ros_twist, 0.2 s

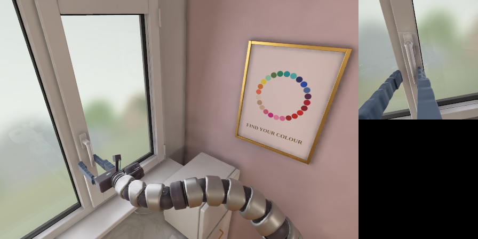R 810 322 1530, 100 -4 -1, -4 -100 -1, 50. Camera 60 634 2105, 57 -68 -46, -76 -64 0

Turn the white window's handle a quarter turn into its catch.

twist: {linear: {x: -0.143, y: -0.017, z: 0.007}, angular: {x: 0.00, y: 0.00, z: -0.01}}
gripper: {position: 0.050}
